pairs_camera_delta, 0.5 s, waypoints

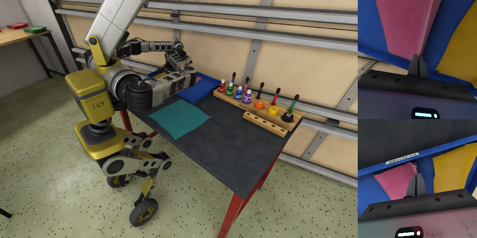R -51 -259 1221, -2 57 82, -70 -59 40, 2. L 72 -348 1317, 36 68 64, -68 -27 68, 2. Base. Camera 648, -3 -75 -66

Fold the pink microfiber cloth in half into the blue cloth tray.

R: position x=-9 y=-2 z=+8 rotation rx=+0.0 ry=-0.1 rz=+0.0 grip=+2 | L: position x=-8 y=-3 z=+10 rotation rx=+0.1 ry=+0.0 rz=-0.1 grip=+2 | base forward=+0 left=+0 turn_left=+0.0
